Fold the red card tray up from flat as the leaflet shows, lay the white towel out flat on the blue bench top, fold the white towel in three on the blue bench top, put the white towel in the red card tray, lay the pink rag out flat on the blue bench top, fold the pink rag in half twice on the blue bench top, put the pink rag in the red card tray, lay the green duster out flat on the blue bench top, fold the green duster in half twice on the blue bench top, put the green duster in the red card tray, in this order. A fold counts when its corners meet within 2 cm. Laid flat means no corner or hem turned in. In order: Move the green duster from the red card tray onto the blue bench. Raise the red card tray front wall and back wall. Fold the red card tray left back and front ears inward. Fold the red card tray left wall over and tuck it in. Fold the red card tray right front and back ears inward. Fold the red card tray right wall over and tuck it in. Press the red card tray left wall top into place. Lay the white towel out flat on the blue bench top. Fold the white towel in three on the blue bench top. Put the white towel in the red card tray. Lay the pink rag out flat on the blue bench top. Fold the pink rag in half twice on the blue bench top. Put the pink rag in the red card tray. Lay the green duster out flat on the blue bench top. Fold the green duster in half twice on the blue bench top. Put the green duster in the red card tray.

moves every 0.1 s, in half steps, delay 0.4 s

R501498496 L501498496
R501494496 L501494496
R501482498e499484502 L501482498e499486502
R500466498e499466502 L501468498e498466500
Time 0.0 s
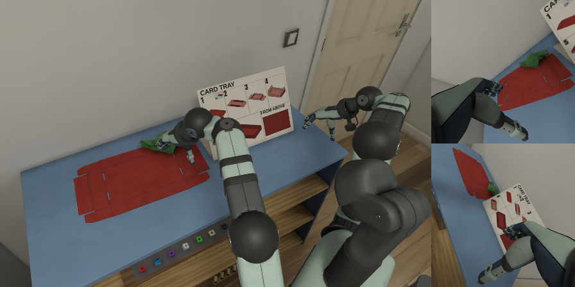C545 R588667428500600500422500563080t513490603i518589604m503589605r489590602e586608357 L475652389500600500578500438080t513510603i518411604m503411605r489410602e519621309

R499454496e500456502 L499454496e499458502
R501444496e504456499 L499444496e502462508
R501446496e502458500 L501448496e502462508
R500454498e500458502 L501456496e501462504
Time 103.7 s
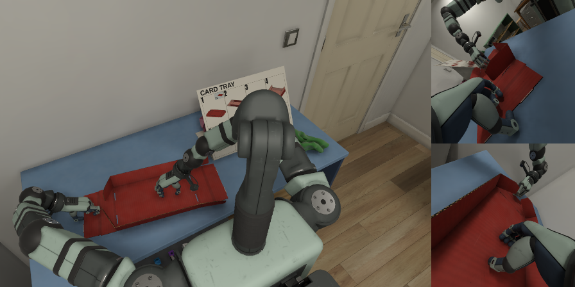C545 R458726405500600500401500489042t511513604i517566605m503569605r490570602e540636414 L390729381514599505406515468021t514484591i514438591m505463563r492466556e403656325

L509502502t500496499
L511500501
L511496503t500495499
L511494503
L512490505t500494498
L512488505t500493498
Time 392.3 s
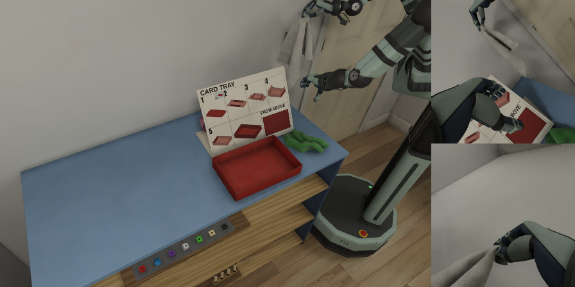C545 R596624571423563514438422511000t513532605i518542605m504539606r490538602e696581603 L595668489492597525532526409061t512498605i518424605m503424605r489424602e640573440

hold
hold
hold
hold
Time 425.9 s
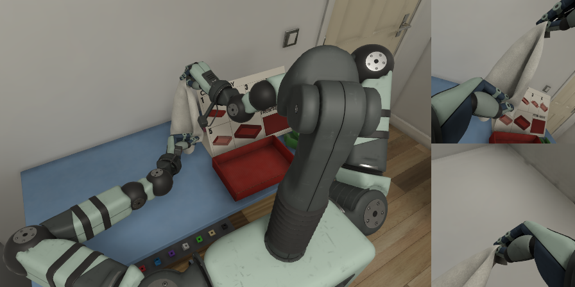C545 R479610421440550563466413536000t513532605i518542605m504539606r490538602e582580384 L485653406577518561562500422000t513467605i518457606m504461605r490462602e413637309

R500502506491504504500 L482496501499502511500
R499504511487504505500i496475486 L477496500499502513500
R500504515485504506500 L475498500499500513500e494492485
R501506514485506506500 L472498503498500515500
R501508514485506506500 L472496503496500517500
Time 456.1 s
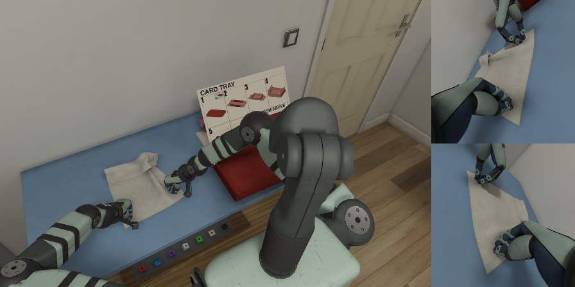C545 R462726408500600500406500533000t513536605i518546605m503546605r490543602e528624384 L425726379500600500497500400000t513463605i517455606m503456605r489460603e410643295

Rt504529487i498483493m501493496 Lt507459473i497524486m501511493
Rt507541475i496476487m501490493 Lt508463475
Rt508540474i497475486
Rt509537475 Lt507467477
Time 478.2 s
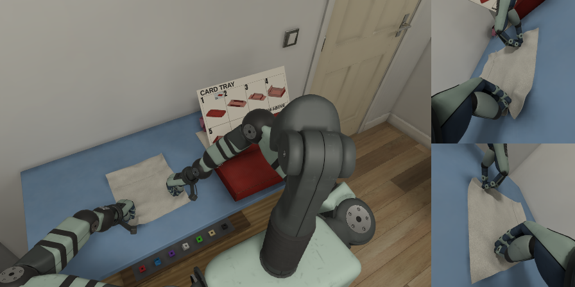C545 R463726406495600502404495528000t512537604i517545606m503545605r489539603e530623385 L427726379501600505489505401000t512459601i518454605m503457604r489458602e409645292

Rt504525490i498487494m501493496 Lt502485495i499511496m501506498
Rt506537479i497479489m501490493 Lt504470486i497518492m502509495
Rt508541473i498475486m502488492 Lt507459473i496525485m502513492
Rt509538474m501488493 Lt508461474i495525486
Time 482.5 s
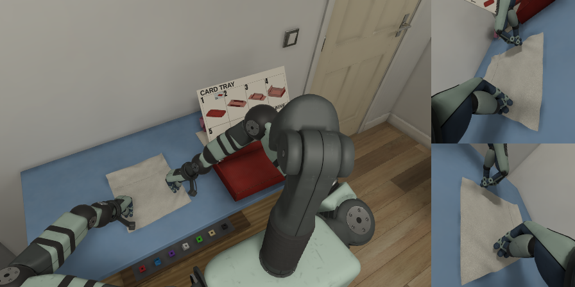C545 R463721406495600502404495528000t511551599i517540605m504534601r489542602e531619384 L426721379501600505489505401000t511451600i518461604m504467601r489458602e409643291

Rt500486506i497503501 Lt504494497i499508496m500497502
Lt503504502i500502499m499494503
Ri499500500 Lt502505502i500502499
Rt502495502i499496498m500506503 Lt501513505i499497501m499492504
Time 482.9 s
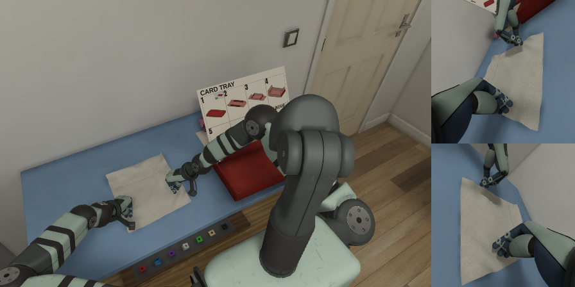C545 R463721406495600502404495528000t512550600i520540605m504535601r489542602e531619384 L426721379501600505489505401000t511449599i517462604m504467601r489458602e409643291

Ri499495498 Lt502508504i499500500m499493504
Rt503501499i499493497m500504502 Lt503502502i499503499m500494504
Rt503509495i499489495m500502501 Lt503498500i499506498m500495503
Lt502505502i500502499m499494504
Rt504511493i499488494m500501501 Lt502507503i500501500m499493504
Lt502502501i499504499m500495503
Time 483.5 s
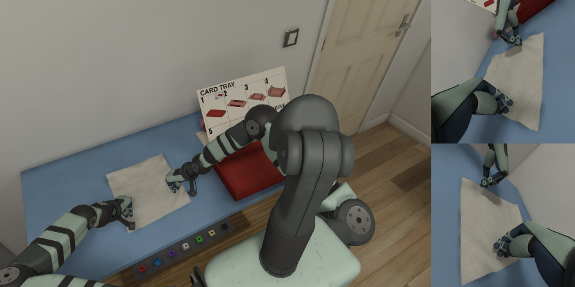C545 R463721406495600502404495528000t511549600i518540605m504534601r489542602e531619384 L426721379501600505489505401000t511452600i518460605m504467601r489458602e409643291

Rt505512493 Lt503495498i499507497m500496502
Rt505514492i499488494m500500501 Lt502504502i499503499m500494503
Rt505514491 Lt501512505i500498501m499492505
Rt504508495i499491495m500502501 Li499497501
Rt501486506i500504501m499508504
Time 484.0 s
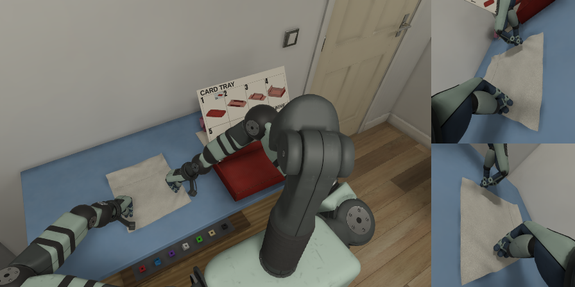C545 R463721406495600502404495528000t511551598i517536603m504533600r489542602e531619384 L426721379501600505489505401000t511451600i518460605m504467601r489458602e409643291

Rt502496502i500498499m500505503 Lm499492504
Rt504511493i499489494m500501500 Lt502509503i499500500
Rt504510494i499489495m500502501
Rt504511493i498489495m500501501 Lt502506502i500502499m499493504
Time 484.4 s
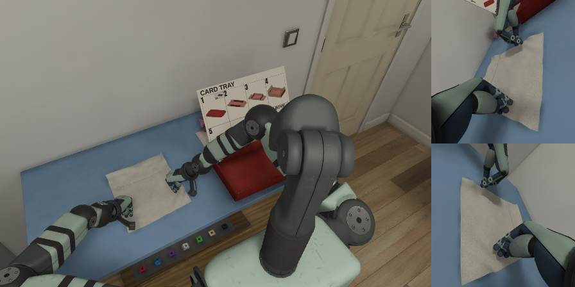C545 R463721406495600502404495528000t511551599i517537604m504534601r489542602e531619384 L426721379501600505489505401000t511452601i518459605m504467601r489458602e409643291

Rt505514490i499488493m500499500 Lt502504502i500503499
Rt504510494i499490494m500501501 Lt503497499i499507497m500495503
Rt502494504i499500500m500505504 Lt503492496i498509496m500497502
Rt505513492i499490494m500499500 Lt502502501i499503499m500494503
Rt504510493i499490495m500500501 Lt503496498i500506497m500496502
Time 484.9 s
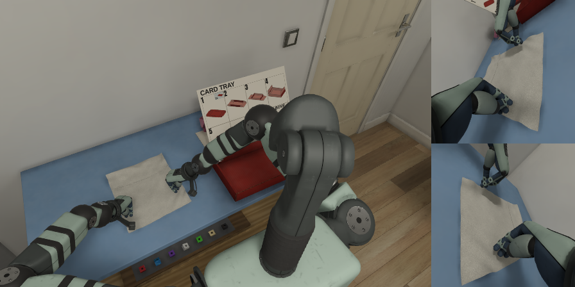C545 R463721406495600502404495528000t511552598i517537604m504534601r489542602e531619384 L426721379501600505489505401000t511452600i518460605m504467601r489458602e409643291

Rt503500500i499495498m500504502 Lt504495497i501506497
Rt503498501i500498499
Rt504505498i499493497m500502501 Lt504486492i498511494m500499501
Rt503504498i500493496 Lt505483488i498513493m500501500
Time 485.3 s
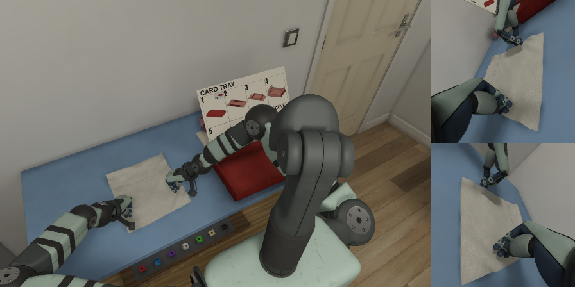C545 R463721406495600502404495528000t510552598i517536603m504534601r489542602e531619384 L426721379501600505489505401000t511451600i517462604m504467600r489458602e409643291

Rt504507496i499491496m500501501
Rt503498501i499496498m500504502 Lt504488493i498510495m500500501
Rt501485506i499505502m499507504 Lt505488493i499510495
Rt501487506i499502501 Lt504490494i499509495
Rt502496503i499497499m500505503 Lt503500500i499504498m500496502
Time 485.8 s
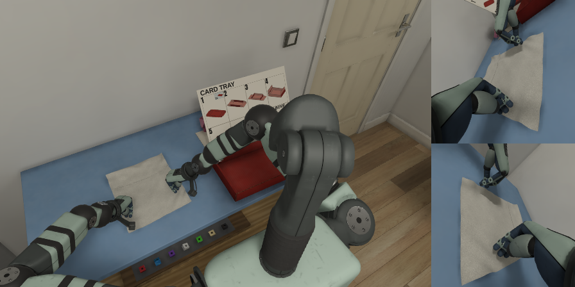C545 R463721406495600502404495528000t512552598i519536603m504534601r489542602e531619384 L426721379501600505489505401000t511448598i517464603m504466601r489458602e409643291

Rt502497502i499496498 Li499504498
Rt502494503i500498499m500506503 Lt504494497i499507497m500498501
Rt502496502i499497499m500505503 Lt504489493i499511494m500499500
Rt503505497i499492496m500502501 Lt504490494i499511495m500499501
Lt503496498i499506497m500497502
Rt503500499i499494497m500503502 Lt504489493i499510495m500499501
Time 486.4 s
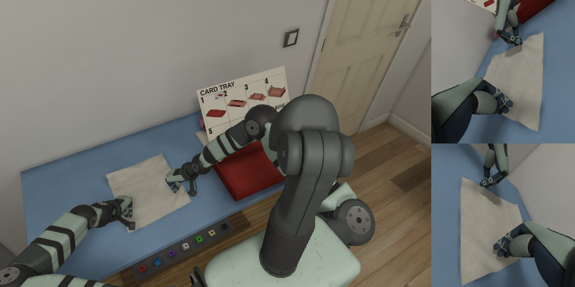C545 R463721406495600502404495528000t511551599i518538604m504534601r489542602e531619384 L426721379501600505489505401000t511449599i517462604m504466601r489458602e409643291

Rt504507496i499492496m500501501 Lt503498499i500506497m500496502
Rt504512492i499489494m500499500 Lt503497499i500507497
Rt505516489i498487492m500499499 Lt502503502i500502499m500495503
Rt505512492i499489494m500499500 Lt502504502i498501499
Rt505510493i499491495m500500501 Lt501507504i498501500m499494504
Rt505511494m500500501
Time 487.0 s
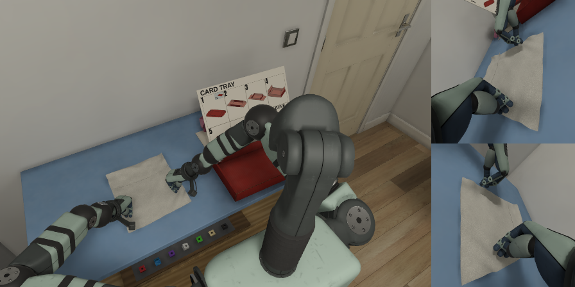C545 R463721406495600502404495528000t511552598i517536603m504534601r489542602e531619384 L426721379501600505489505401000t512449599i519463604m504466600r489458602e409643291

Rt505509495i499492496 Lt502504502i499502499m499494504
Rt504508495m500501500 Lt503502500i499504498m500495503
Rt503500500i499497499m500503502 Lt503499499i499506498m500496503
Lt504494497i499508497m500497502
Rt504504498i499492496m500502501 Lt505485490i499513493m500500501
Rt503500500i500494497m500504502 Lt503495498i499507497m500497502
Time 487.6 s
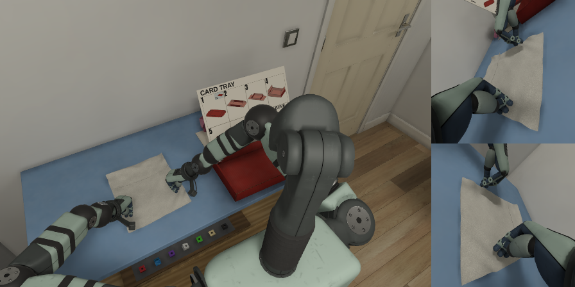C545 R463721406495600502404495528000t511553598i517536603m504534601r489542602e531619384 L426721379501600505489505401000t511450599i517462604m504466601r489458602e409643291

Rt503501500 Lt502503502i500502499m500495503
R503498497500502500500t503501500 L502498500500496500500t503502501i500502499
R505500497500510500500t502494503i500501500m499507503r500503500 L503498497500490500500t502508503i500499500m499491504r500497500
R509500496500518500500t501487505i500505501m499509504r500502500 L505498495500484500500t502511504i500498500r500499500
R509498494500520500500t501479506i501511502m499513504r500506500 L507498494500480500500t501517505i500492501m499487505r500495500
R509498494500520500500t501482506i500508502m499510504r500501500 L507498494500480502500t502514505m499490505r500499500
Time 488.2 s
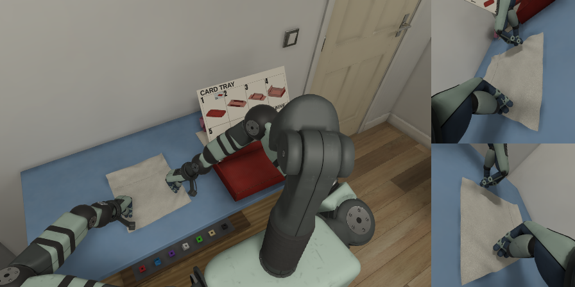C545 R463721406495600502404495528000t511552598i517536603m504534601r489542602e531619384 L426721379501600505489505401000t511450599i518461604m504467601r489458602e409643291

R509498496500522500500t501479507i501511503m499513505r500504500 L505498495500482502500t502517506i500493501m499486506r500496500
R509498496500522500500t501481508i501510504m499512506r500501500e499502494 L505498497500482500500t501515506i500492502m499489506r500500499
R509498496500520500500t501477507i501513503m499514505r500505500e505506503 L505498497500480500500t501518506i500491501m499486506r500497500
R509498496500520500500t501480507i501510503m499513506r500501500e504506507 L505496495498480500500t502515506i500492502m499488506r500501500
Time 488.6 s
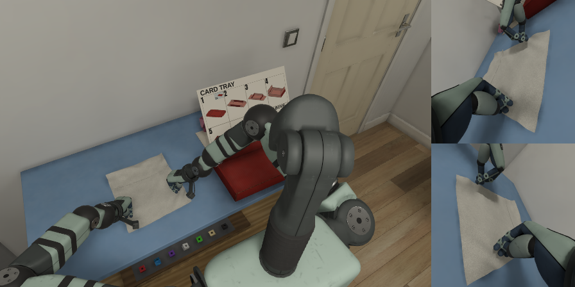C545 R465721405496600502409495540000t511551597i517537602m504535600r489546602e530617382 L427721379500600505502505400000t511452599i518461605m504466599r489455602e409642291

R510498498500520500500t501477507i500513503m499514506r500503500 L507496494498480500500t501519506i500492500m499488505r500497500
R511500495500520500500t501480508i501511504m499513507r500499500 L507500496500482500500t501516506i500492502m499488506r500501500
R509498494500520500500t501477507i501515504m499515506r500503500 L507500496500482500500t501520506i501488502m499485506r500496500
R507498496500520500500t501480508i501512505m499513507r501500500 L505498495500480500500t501517506i500490504m499487507r500500501
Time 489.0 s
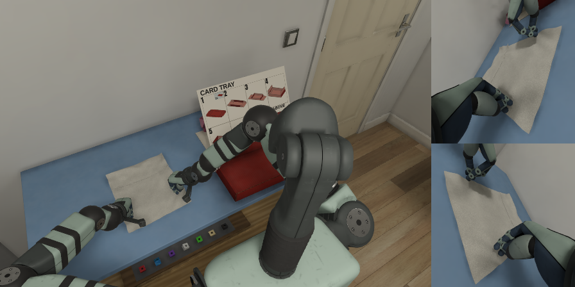C545 R466721404496600503416495554000t512550597i517538602m504535599r489549602e531617382 L427721378499600505516505401000t511452599i517461604m504466599r489453602e409642292

R509498496500520500500t501476507i500515504m499515506r500503500e496510501 L505496497500480500500t501521506i501487503m499485506r500496500
R511498495500522500500t501479508i501512505m499513507r500499500e500512508 L507496496500482500500t501518506i500490504m499487507r500501500
R512498497500522500500t501476508i500516504m499518507r500503500 L507496496500482502500t501521506i501486503m499485506r500497500
R507498496502518500500t501473508i501519505m499521508r500506500 L505498497500482502500t501525506i501483504m499481507r500494500
